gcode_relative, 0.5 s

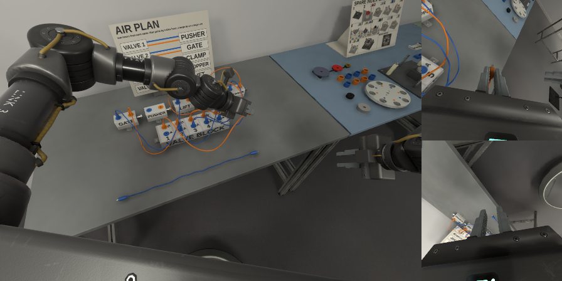R 471 -344 171, 41 28 -86, -89 -6 -45, 22. L 613 -58 198, 39 -67 -63, -61 -70 37, 11. Base. Camera 123 10 672, 59 8 -81, 14 -99 0

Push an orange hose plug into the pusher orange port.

T2 G91 G1 X-6.5 Y95.0 Z67.9 A-4.7 B27.4 C31.6 S0.5
